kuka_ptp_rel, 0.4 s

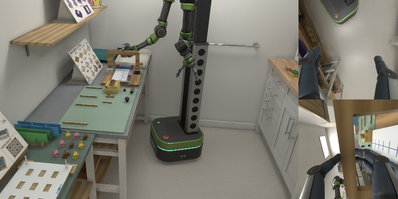R joints 3 5 57 134 -94 56, 529 -36 204, 40 92 -1, 0 -1 -100, 28, tips 0 -23 145, 12 22 145, -12 22 146. L joints 65 -18 125 -38 -98 -113, 137 487 168, 0 -6 -100, -78 62 -4, 126, tips 0 75 145, 12 -74 147, -12 -74 147. Torso joints 816. Base. Camera 859 2251 949, -22 -86 -46, -97 23 3

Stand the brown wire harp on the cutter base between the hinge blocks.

R: PTP_REL {A1 0.13, A2 2.22, A3 -6.35, A4 0.08, A5 -2.64, A6 -2.20}
R: GRIP(13.2)
